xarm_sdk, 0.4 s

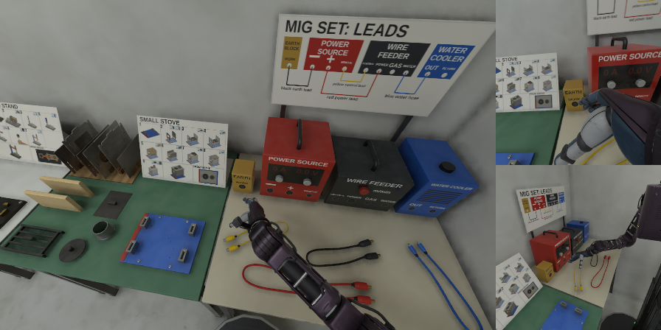R 449 74 198, 24 67 -71, 94 -34 0, 81, tips 13 -10 103, 18 89 104, 3 90 105, -11 90 102, -24 88 86. Base. Head 7 48. Camera 128 7 796, 66 8 -75, 12 -99 0
arm.set_servo_cartesian([448.9, 73.8, 197.8, 179.7, -45.1, 70.6])
arm.set_gripper_position(850)
arm.move_thumb(12.5, -10.3, 103.3)
arm.move_index(17.8, 89.0, 104.3)
arm.move_middle(3.3, 89.5, 105.2)
arm.move_ring(-10.5, 90.0, 102.2)
arm.move_little(-23.6, 87.9, 85.7)
base.move(0.0, 0.0, 0.0)
head.move(6.8, 48.3)

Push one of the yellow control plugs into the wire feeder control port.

arm.set_servo_cartesian([449.4, 74.8, 153.6, 179.7, -45.1, 70.6])
arm.move_middle(3.3, 89.5, 105.3)
arm.move_ring(-10.6, 89.9, 102.2)
base.move(0.0, -0.1, 0.0)
